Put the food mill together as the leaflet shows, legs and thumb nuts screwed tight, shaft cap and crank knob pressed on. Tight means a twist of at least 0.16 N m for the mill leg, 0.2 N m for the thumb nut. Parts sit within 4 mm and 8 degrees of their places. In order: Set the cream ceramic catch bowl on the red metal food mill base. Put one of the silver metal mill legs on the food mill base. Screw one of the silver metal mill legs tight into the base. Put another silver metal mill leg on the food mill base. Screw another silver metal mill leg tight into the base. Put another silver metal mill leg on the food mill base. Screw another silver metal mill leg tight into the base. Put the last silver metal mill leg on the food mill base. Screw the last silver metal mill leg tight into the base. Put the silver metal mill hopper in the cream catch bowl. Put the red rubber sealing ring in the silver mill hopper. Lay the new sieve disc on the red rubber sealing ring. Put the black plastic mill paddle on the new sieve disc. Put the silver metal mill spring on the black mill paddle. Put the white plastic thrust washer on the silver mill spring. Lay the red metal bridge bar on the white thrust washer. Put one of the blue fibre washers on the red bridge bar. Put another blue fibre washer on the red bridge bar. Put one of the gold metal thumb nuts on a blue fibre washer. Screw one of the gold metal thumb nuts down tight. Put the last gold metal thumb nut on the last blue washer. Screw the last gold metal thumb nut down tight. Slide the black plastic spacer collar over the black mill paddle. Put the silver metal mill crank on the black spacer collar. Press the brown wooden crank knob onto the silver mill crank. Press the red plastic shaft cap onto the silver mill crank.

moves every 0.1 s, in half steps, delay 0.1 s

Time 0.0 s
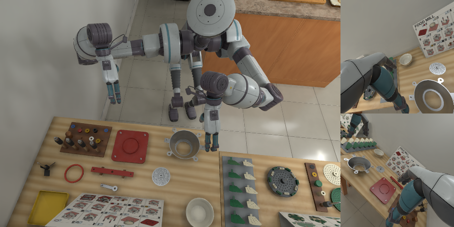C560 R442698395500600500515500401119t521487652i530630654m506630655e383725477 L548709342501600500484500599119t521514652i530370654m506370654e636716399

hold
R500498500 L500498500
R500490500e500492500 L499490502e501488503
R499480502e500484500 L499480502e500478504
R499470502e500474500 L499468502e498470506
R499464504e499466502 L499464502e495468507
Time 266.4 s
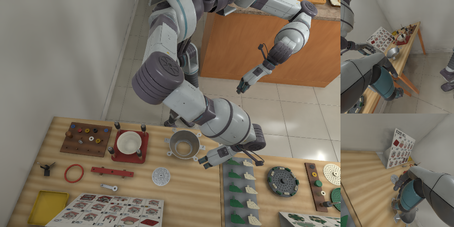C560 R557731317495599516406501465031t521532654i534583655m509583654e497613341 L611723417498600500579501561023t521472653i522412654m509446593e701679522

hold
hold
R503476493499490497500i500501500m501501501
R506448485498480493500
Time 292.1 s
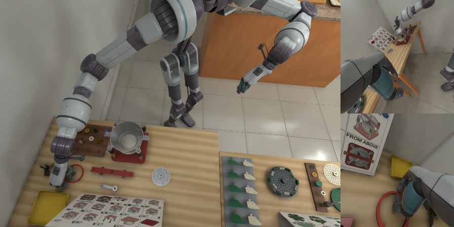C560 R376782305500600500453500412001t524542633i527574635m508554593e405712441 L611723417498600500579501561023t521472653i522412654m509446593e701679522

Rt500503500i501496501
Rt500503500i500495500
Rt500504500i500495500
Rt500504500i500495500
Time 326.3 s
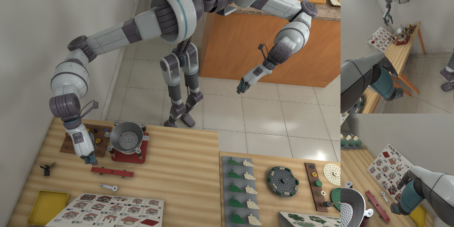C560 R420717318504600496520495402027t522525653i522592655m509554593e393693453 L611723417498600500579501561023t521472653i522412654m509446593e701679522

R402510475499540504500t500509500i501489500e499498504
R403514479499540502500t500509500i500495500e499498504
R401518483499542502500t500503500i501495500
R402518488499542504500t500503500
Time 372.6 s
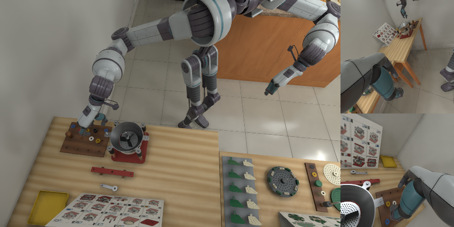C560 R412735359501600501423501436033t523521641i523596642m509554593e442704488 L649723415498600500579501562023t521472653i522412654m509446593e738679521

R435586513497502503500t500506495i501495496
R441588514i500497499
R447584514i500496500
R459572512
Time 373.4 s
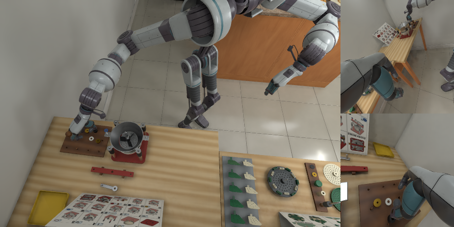C560 R393763364500600500423500437020t524528633i525586635m509554593e448712490 L649723415498600500579501562023t521472653i522412654m509446593e738679521

Rt500501500i500499500
Rt500501500i500502500m500500501
Rt500501500
R500502500i500501500
R504518500
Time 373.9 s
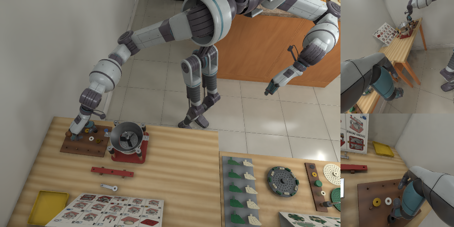C560 R393763364500600500423500437018t524531633i526586635m509554592e448712490 L649723415498600500579501562023t521472653i522412654m509446593e738679521

R513540499e508510501
R515556499e512518496
R511558500
R504548501
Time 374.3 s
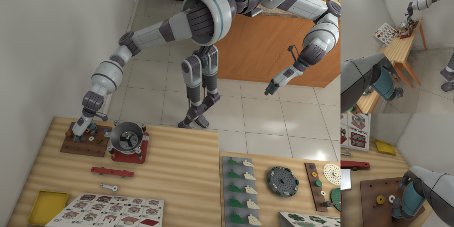C560 R395771363500600500423500437018t524531633i525586635m509554592e451715490 L650723415498600500579501562023t521472653i522412654m509446593e738678521

R503532499
R500516500
R500508500
hold
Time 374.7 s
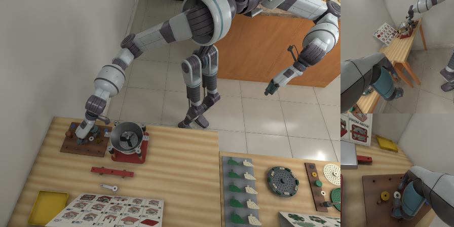C560 R396777364500600500423500437018t524531633i525586635m509554592e452717490 L649723415498600500579501562023t521472653i522412654m509446593e738678521

hold
R500500500501500498500
R500504500
R502510501
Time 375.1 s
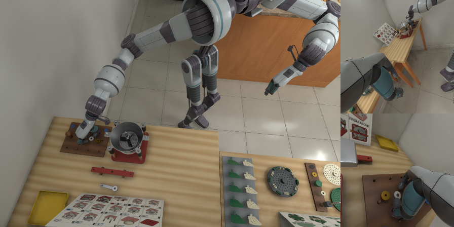C560 R396778364500600500423500437018t524531633i525586635m509554592e452717489 L649723415498600500579501562023t521472653i522412654m509446593e738678521

R503512499500498500500
R502510501
R500506500
R500506500
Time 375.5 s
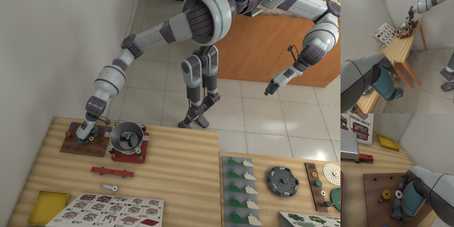C560 R396779363500600500423500436018t524531633i526586634m509554592e452718489 L649723415498600500579501562023t521472653i522412654m509446593e738678521

hold
Ri500500501
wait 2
R502498501t500502500i500499501
R502492501i500499500
Rt500504499i500497499m500500496
hold
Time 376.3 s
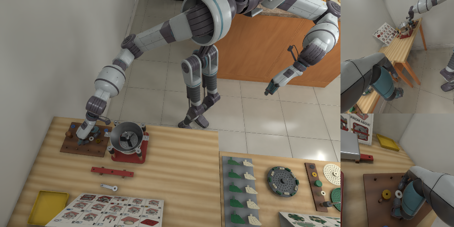C560 R396779363500600500423500436016t524532633i526585635m509554592e452718490 L649723415498600500579501562023t521472653i522412654m509446593e738678521

Rt500499500i500500501m500500501
Rt500502501i500497501
Ri500496501
Rt500503500i501495500
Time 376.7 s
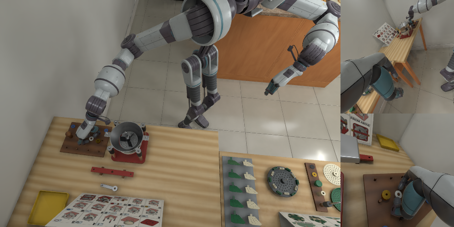C560 R396778363500600500423500436013t524534633i526582635m509554592e452718489 L649723415498600500579501562023t521472653i522412654m509446593e738678521

Rt500503500i501495500
Rt500498500i501495500
Rt500499500i500499500
Rt500502499i500499499m500500498
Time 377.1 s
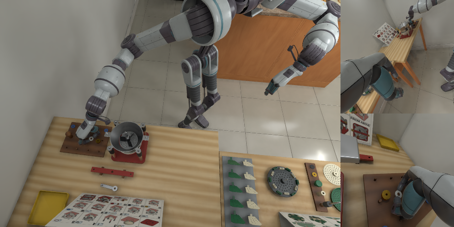C560 R396778363500600500423500436010t524535634i527577636m509554592e452718489 L649723415498600500579501562023t521472653i522412654m509446593e738678521

R500500500t500504498m500499496
Rt500505499i500497499
Rm500500496
Rm500500496
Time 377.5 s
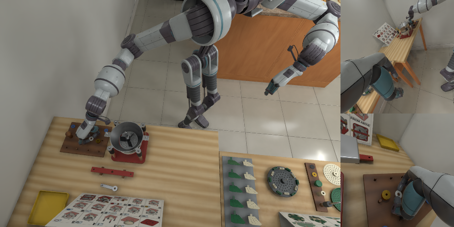C560 R396778363500600500423500436008t524537633i526577635m509553589e452718489 L649723415498600500579501562023t521472653i522412654m509446593e738678521

Ri501496499m500500496
Rm500500496
Rm500500497
Rt500504499m500501497
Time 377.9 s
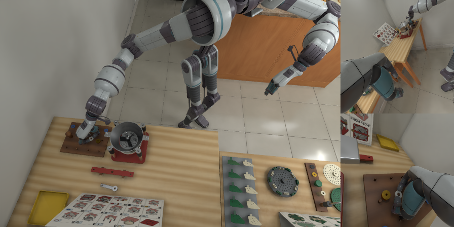C560 R396778363500600500423500436008t524537633i527576635m509554584e452717489 L649723415498600500579501562023t521472653i522412654m509446593e738678521

hold
hold
R500494500
R500484500
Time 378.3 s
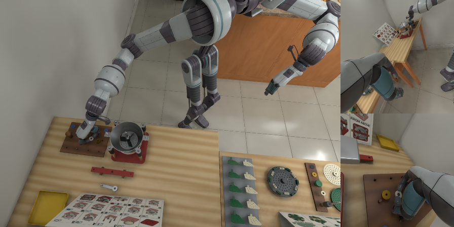C560 R396778363500600500423500436007t524537633i527576635m509554581e452717490 L649723415498600500579501562023t521472653i522412654m509446593e738678521

R500466500
R503450499
R518428492500492500500
R536412484500482500500
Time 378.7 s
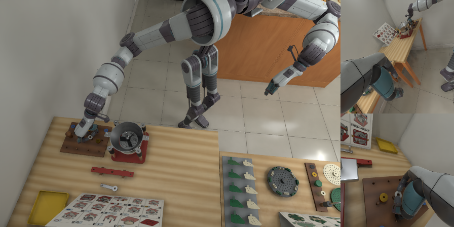C560 R397769363500600500424500435007t524538633i527576635m509554581e450714491 L649723415498600500579501562023t521472653i522412654m509446593e738678521

R553402480500472500500
R561398481501468498500
R566398485501466498500
R568398490501464498500
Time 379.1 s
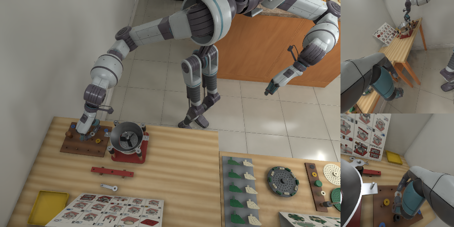C560 R408748359500600500439500421007t524538633i527576635m509554581e444704493 L649723415498600500579501562023t521472653i522412654m509446593e738678521

R573402494501464498500e488476504
R577406495501464498500e494490498
R586418493501466498500t501503499i500497499m500501499
R594428489501466498500e485478490
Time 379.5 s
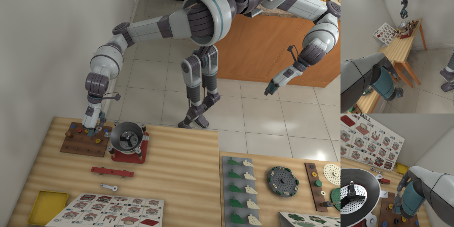C560 R423730358499600500460500409007t524538633i527576635m509555581e442699493 L649724415498600500579501562023t521472653i522412654m509446593e738679521

R603446482501466498500e497516469
R607464479501466498500e502530462
R597482476501470498500e499524463
R581494478501474498500e492502471
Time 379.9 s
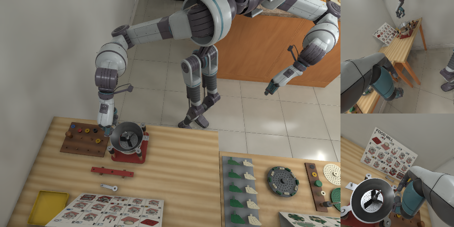C560 R443721354499600500481500402007t524538634i526576635m509555581e441702488 L649723415498600500579501562023t521472653i522412654m509446593e738679521

R558502484501482498500
R539504489501488498500
R517502494
hold
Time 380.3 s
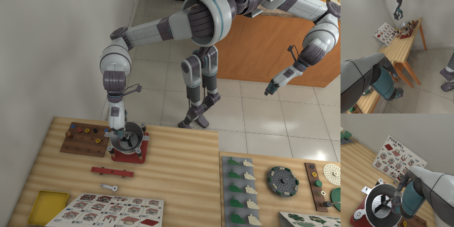C560 R452722352500600500490500400007t524538634i526576635m509555581e440702485 L649723415498600500579501562023t521472653i522412654m509446593e738679521

hold
hold
R500520500501500498500
R502538501
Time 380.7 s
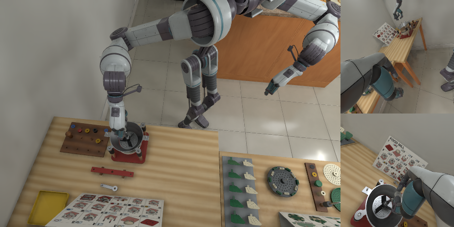C560 R452723352500600500490500400007t524538634i526576635m509555581e440702485 L649723415498600500579501562023t521472653i522412654m509446593e738679521

R501542503
R499528502
R499514502
R500506500
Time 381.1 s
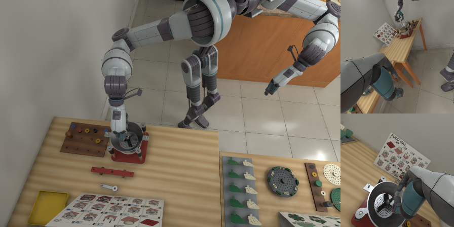C560 R452729352501600501490501400007t524538634i526576635m509555581e442705486 L649723415498600500579501562023t521472653i522412654m509446593e738679521

hold
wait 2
R500502500502500501500
R500506500
R500508500
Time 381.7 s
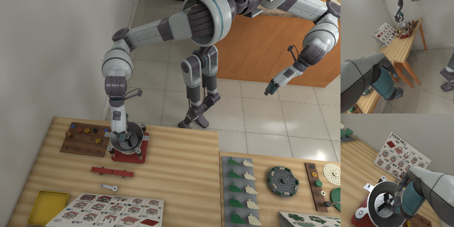C560 R452730352501600501490501400007t524538634i526576635m509555581e442705486 L649723415498600500579501562023t521472653i522412654m509446593e738679521

R499510502
R499512502
R500512500
R501512498
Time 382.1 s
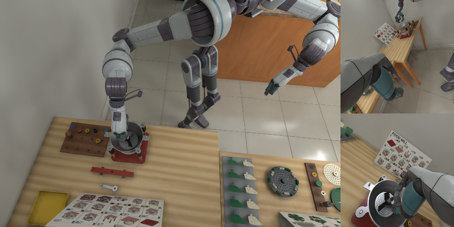C560 R452732352501600501490502400007t524538634i526576635m509555581e443706487 L649723415498600500579501562023t521472653i522412654m509446593e738679521

R500510500
R500510500
R498510499499500502500
R498512499
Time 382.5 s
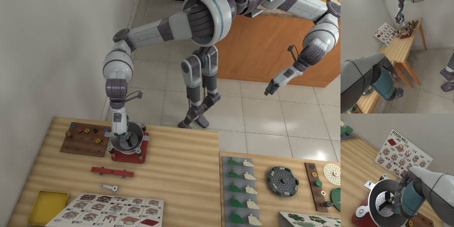C560 R452734352500600501490501400007t524538634i526576635m509555581e443706487 L649723415498600500579501562023t521472653i522412654m509446593e738679521

R500512500
R500510500
R500510500
R500508500
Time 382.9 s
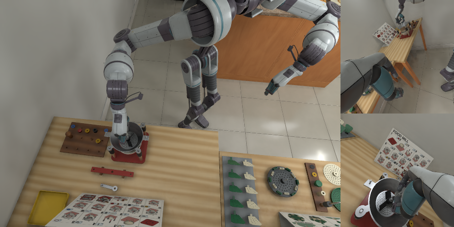C560 R452736352500600501490501400007t524538634i526576635m509555581e444707487 L649723415498600500579501562023t521472653i522412654m509446593e738679521

hold
hold
hold
R500516500
R500532500
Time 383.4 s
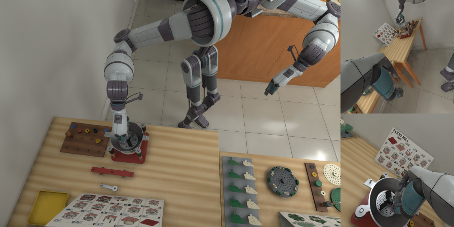C560 R452738352500600501490501400007t524538634i526576635m509555581e444708488 L649723415498600500579501562023t521472653i522412654m509446593e738679521

R498534499
R497524501
hold
Ri500498499m500500501
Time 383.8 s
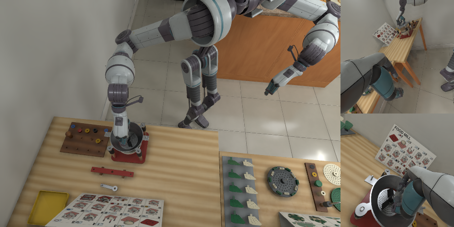C560 R452743352500600501490501400007t525538634i526575635m509555580e446710489 L649723415498600500579501562023t521472653i522412654m509446593e738679521

R500500500m500500502
Rm500499503
Rt500502499
R500502500
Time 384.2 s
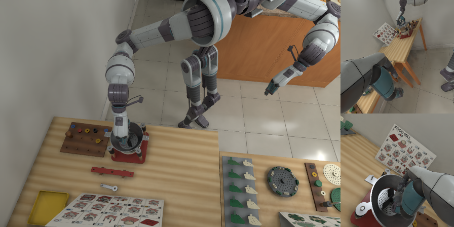C560 R452743352500600501490501400007t525538634i526576635m509555583e446710489 L649723415498600500579501562023t521472653i522412654m509446593e738679521

R500506500
R500510500
R498512499
R498500499t500503499
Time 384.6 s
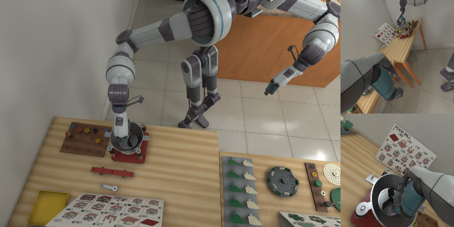C560 R452744352500600501490501400007t525537633i527575635m509554583e446710489 L650723415498600500579501562023t521472653i522412654m509446593e738679521

hold
hold
Rm500500499
R500500500
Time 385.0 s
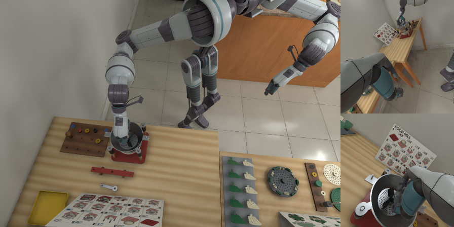C560 R452743352500600501490501400007t525537633i527575635m509554583e446710489 L649723415498600500579501562023t521472653i522412654m509446593e738679521

hold
hold
Rt500502500i500499500
Rt500501500
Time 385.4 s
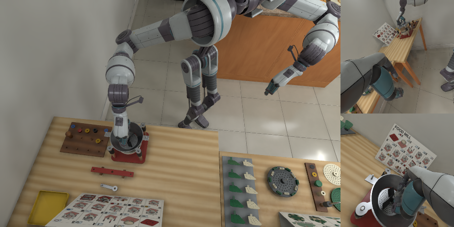C560 R452743352500600501490501400007t525537633i527575635m509554583e446710489 L649723415498600500579501562023t521472653i522412654m509446593e738679521

Rt500499500i500501500
hold
Rt500498500i500502500
hold
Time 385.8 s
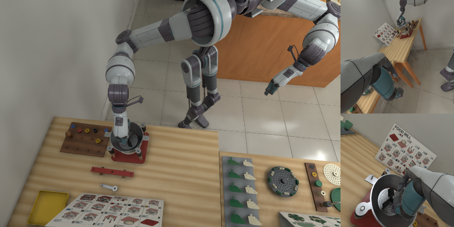C560 R452743352500600501490501400008t525536633i526577635m509554583e446710489 L649723415498600500579501562023t521472653i522412654m509446593e738679521

Rt500496500i499504500
Rt500495500i499506500m500500504
Rt499497500m500500507
Rm500500507
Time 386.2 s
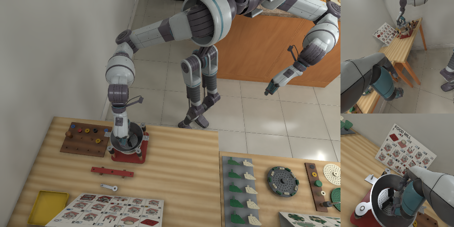C560 R452743352500600501490501400016t525532633i526582635m509554586e446710489 L649723415498600500579501562023t521472653i522412654m509446593e738679521

R500494500t500501500m500500506
R500476500t500501500
R502456501
R502440501m500500501
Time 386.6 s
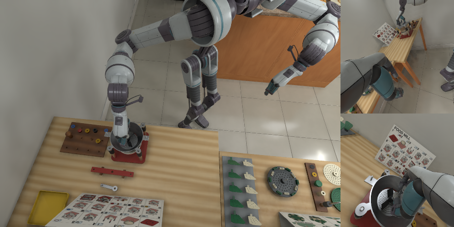C560 R452739352500600501490501400015t524533633i526583635m509554592e445708488 L649723415498600500579501562023t521472653i522412654m509446593e738679521

R502434501
R501440498
R501452498
R500470500
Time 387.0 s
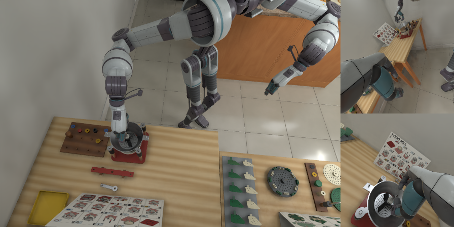C560 R452727352500600501490501400015t524533633i526583635m509554592e441704486 L649723415498600500579501562023t521472653i522412654m509446593e738679521

R500480500
hold
hold
hold
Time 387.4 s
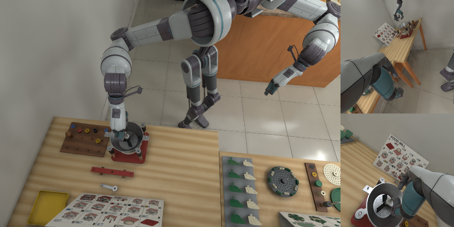C560 R452725352500600501490501400015t524533633i526583635m509554592e441703485 L649723415498600500579501562023t521472653i522412654m509446593e738679521

Ri500501500
Rt500496505i498506507
Rt500483516i497521517
Rt501470520i496536518
Rt499464513i498536508
Rt499472504i500520501
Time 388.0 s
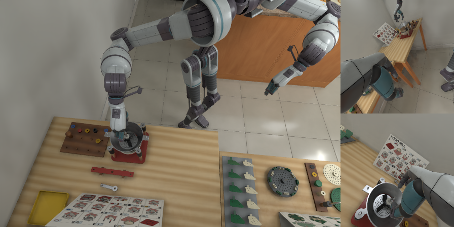C560 R452725352500600501490501400054t525510652i521615655m509554592e441703485 L649723415498600500579501562023t521472653i522412654m509446593e738679521

Rt497484499i501510498
Rt498492498
hold
R493500502501500498500t499503501i499498501
